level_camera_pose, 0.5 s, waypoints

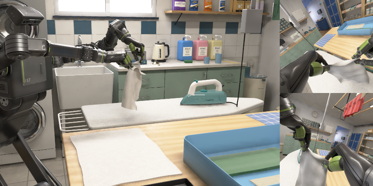R -47 201 1356, 60 70 39, 79 -60 -14, 0, tips 17 39 125, 16 54 126, 7 45 63, -10 43 56, -22 42 51. L -10 189 1461, 9 97 -22, -97 14 21, 0, tips 17 -49 124, 15 -63 125, 7 -46 63, -10 -43 56, -22 -42 51. Camera 462, 0 24 97, 100 -1 0
R488550589560570539579440486000t500500500i500500500m500500500r500500500l500500500 L497547615509597478403514521000t500500500i500500500m500500500r500500500l500500500

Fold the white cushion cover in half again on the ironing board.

R504551585560569539579440486000t500519493i504480492l501499500 L514549612510597478403514520000t500486494i502513496m500501500l501501501
